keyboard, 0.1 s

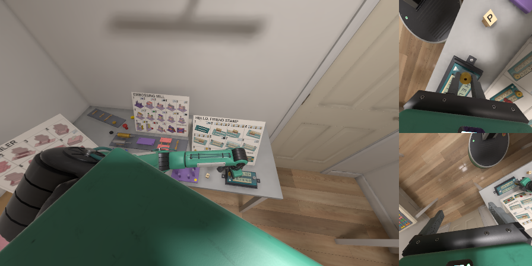R 528 332 36, 0 100 0, -88 0 48, 110. L 183 770 300, -1 100 0, -19 0 98, 26. Base. Head 29 52. Camera 826, 0 78 62, 100 0 0

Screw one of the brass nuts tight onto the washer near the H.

L> x26
